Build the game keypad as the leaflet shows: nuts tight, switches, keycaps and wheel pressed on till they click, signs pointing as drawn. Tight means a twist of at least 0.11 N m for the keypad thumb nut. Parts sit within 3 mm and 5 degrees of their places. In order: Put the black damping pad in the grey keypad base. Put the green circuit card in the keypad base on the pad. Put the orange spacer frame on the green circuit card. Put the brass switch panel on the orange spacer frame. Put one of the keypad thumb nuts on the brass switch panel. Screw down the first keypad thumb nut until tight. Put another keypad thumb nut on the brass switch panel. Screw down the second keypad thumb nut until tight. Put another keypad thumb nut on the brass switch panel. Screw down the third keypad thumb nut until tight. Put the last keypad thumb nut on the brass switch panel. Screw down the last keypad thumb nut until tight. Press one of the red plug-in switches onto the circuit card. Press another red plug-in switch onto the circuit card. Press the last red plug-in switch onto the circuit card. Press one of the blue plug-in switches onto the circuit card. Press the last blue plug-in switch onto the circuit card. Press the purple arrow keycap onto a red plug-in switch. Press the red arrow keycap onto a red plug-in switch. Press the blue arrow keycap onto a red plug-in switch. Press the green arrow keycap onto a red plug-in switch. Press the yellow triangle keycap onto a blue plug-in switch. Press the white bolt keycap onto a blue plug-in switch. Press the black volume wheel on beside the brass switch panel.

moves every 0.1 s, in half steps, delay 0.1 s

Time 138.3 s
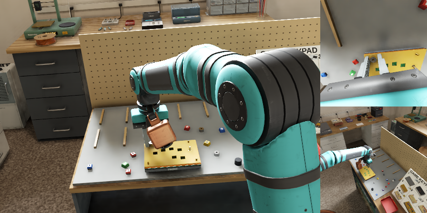C530 R487666468500600500598500518023

hold
R500498497500500500497
hold
hold
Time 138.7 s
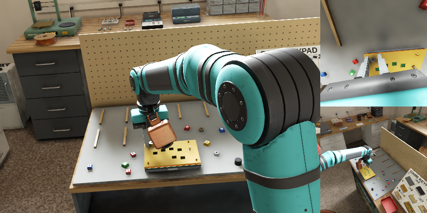C530 R487666468500600500598500518023

R500496500500500500497
hold
R500496500500500500497
R500498497
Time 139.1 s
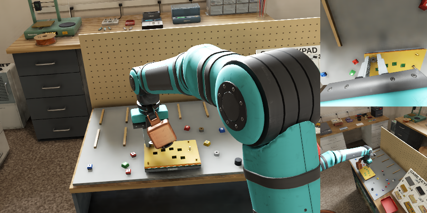C530 R487666468500600500598500518018

R500498497500500500497
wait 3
R502498499500504500500
R500498497500520500500
R500498497500542500500
R500498497500574500500
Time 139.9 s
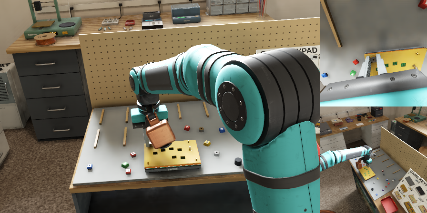C530 R487666468500600500599500511017

R500498497500602500500
R500498497500622500500
R500498497498632501500
R500498497498636501500
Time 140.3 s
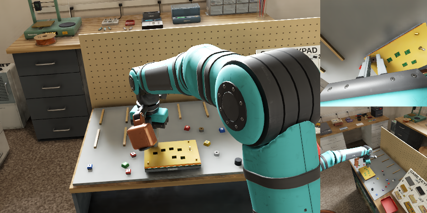C530 R487666468500600500589500455017

R500498497498638501500
R500498497500638500500
R500496497500638500500
R500496497500638500500
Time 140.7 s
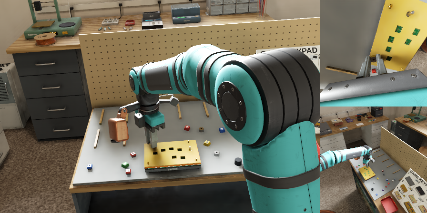C530 R486666468500600500545500411017

R500498497500638500500
R500498497501638502500
R499498498501638502500
R499498498501638502500
